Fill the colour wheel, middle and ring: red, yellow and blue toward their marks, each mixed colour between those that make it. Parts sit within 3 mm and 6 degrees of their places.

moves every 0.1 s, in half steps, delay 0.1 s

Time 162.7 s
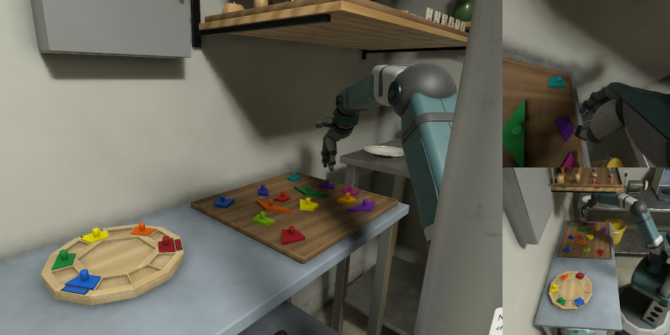C516 R565571505500600495498505600024t515528624i524566625m507567625e572508390

hold
R499524499
R499546499
R497554500
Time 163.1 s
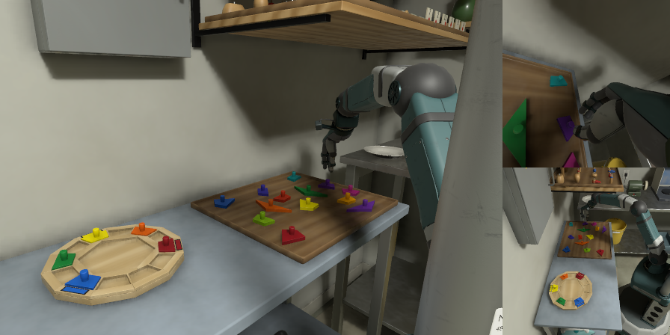C516 R565576504500600495497505600024t515528624i524566625m507567625e572508391

R497544500
R497534497
R500526497
R500514497
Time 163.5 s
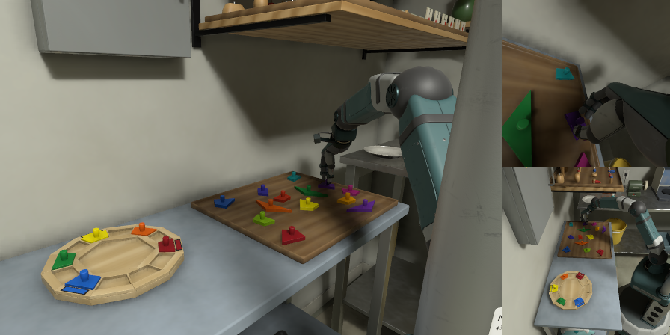C516 R565583504500600495497505600024t515528624i524566625m507567625e572509392

hold
hold
Rt500504500i500496500m499496500
hold
R500498500t500504500i500496500m500496500
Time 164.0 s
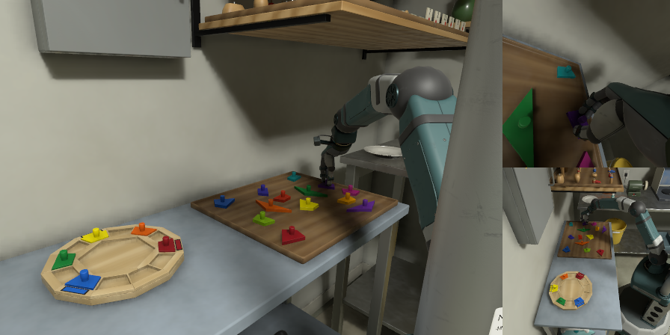C516 R565584504500600495497505600020t515529624i524564625m506565625e572509392

Rt500504500i500496500m500496500
Rt500504500i500496500m500496500
Rt500504500i500496500m500496500
Rt500504500i500496500m500496500
